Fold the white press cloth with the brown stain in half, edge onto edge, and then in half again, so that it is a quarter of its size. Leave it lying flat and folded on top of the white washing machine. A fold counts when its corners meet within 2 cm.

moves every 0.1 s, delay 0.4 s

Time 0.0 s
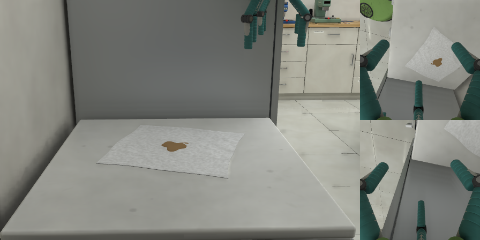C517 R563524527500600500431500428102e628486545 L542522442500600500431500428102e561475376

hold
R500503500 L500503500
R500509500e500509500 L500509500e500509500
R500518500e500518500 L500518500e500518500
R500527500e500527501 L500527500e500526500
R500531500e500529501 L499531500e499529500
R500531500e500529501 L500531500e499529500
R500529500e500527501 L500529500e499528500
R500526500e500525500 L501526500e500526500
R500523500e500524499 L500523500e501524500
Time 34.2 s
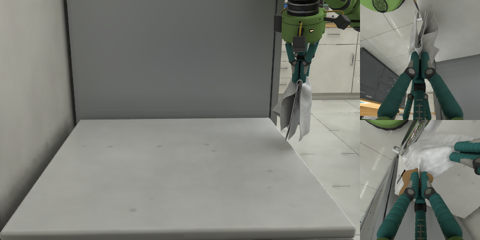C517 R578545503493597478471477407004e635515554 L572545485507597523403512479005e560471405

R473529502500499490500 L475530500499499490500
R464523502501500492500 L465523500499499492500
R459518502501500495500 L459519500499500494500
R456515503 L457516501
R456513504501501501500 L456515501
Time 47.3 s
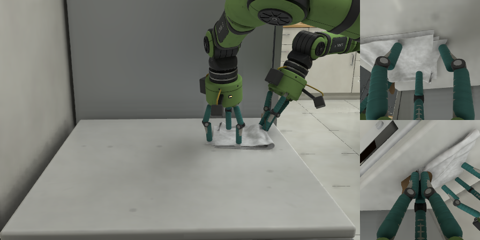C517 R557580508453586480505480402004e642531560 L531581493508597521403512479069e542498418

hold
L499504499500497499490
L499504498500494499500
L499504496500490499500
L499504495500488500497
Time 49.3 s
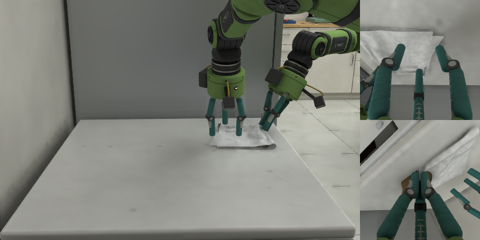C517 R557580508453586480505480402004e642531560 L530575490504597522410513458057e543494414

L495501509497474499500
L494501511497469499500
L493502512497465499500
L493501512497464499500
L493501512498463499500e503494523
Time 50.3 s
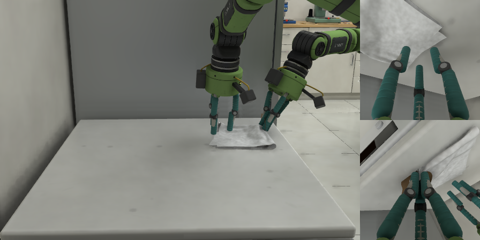C517 R557580508453586480505480402004e642531560 L527575496494599516451511414039e545488425

L498513503501488501500
L499515501
L500513500
L500510500
L500506500
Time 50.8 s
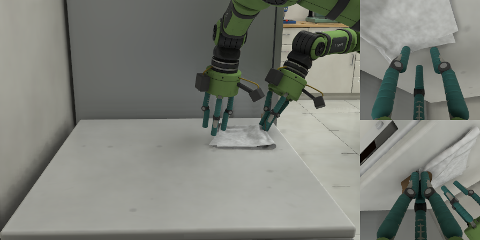C517 R557580508453586480505480402004e642531560 L525578500487599511491510401039e545491432

hold
hold
L499506500500498499517
L498506500500496499500
L497506500500493499500
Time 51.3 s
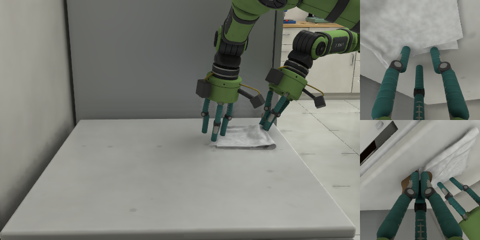C517 R558580508453586480505480402004e642531560 L525581500486598511494511401039e544493433

L497505500500492499500
L497505501500491500500
L497505502499490500497
L497505502499491500500
L497505501500492500500
hold
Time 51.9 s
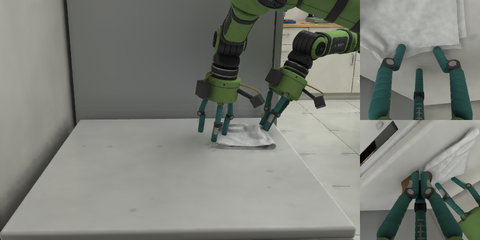C517 R558580508453586480505480402004e642531560 L524582501486598510500511401056e544493434

hold
hold
hold
L498503500
L498499500
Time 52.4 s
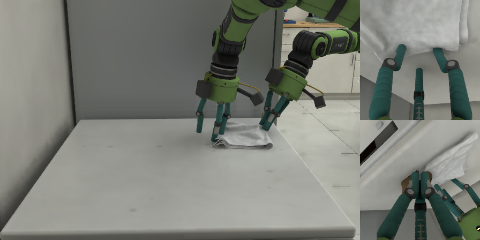C517 R558580508453586480505480402004e642531560 L523581501485599508512510401054e545493436

L497494500
L496488498
L496482495
L497479490500500500505
L498482487
L499486487
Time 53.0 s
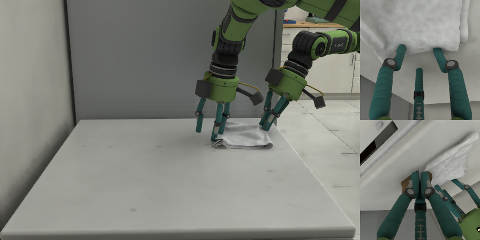C517 R557580508453586480505480402004e642531560 L523581501485599508513510401053e545492436

L499492491500500500497
hold
hold
hold
hold
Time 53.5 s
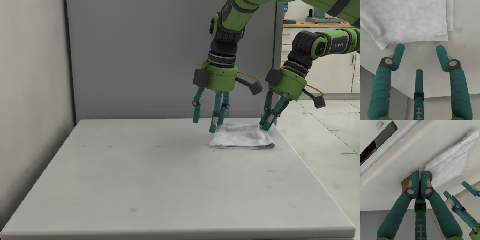C517 R557580508453586480505480402004e642531560 L522574497485599508513510401059e546489431

hold
L502501494497505499500
L504502487493510498500
L507504479489516497500
L508504474487519496500
L510505471486522494500
L510504470486523493500
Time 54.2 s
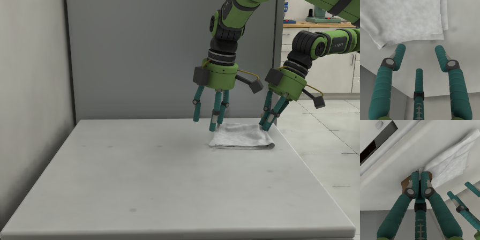C517 R557580508453586480505480402004e642531560 L521573496485599508512510401056e546488429

L509504473487520493500
L507504478490516494500
L504503487493510497500
hold
hold
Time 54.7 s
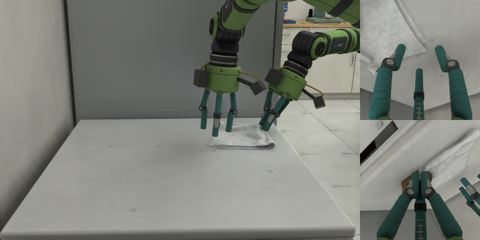C517 R557580508453586480505480402004e642531560 L524574487491599496488494401056e545489427

L500500500
hold
hold
L500503499
L500507499500499500500
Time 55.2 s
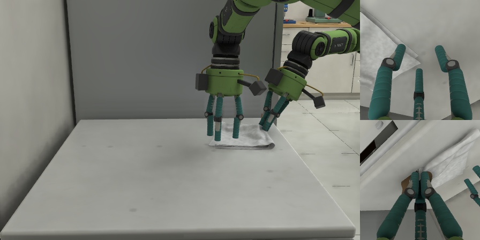C517 R557580508453586480505480402004e642531560 L527575480495599485469484406056e545490427

L500512499
L500514500
L499514500500499500500
L500513500
L500510500
L500507500
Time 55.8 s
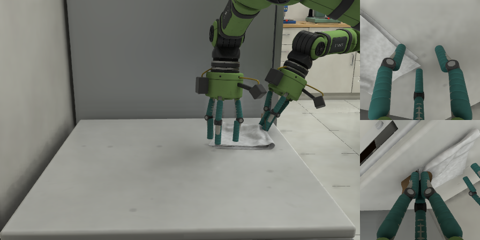C517 R557580508453586480505480402004e642531560 L527577480495599485470484406056e544491427

L500505500
hold
L500504500500500499500
hold
hold
